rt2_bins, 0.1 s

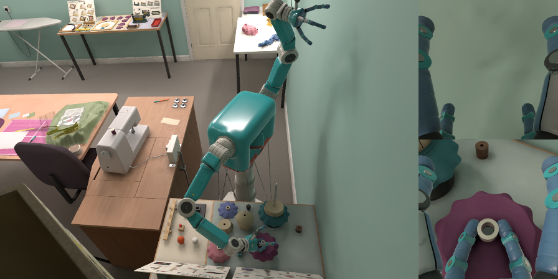R 366 -422 875, 46 73 -50, 40 -68 -61, 82, tips 0 -73 123, 72 0 123, 0 22 127, -22 0 127. L 308 108 1800, 98 -14 -13, -6 -89 46, 126, tips 0 73 123, 73 0 123, 0 -73 123, -73 0 123. Base. Camera 644 -1058 2326, -47 54 -70, 82 57 -11

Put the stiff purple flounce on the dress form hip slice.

0 128 128 131 128 128 128 97 128 128 128 128 128 128 128 128 128 128 128 128 128 128 128 128 128 128 0 128 128 128 128 128 128 128 128 128 128 128 128 128 128 128
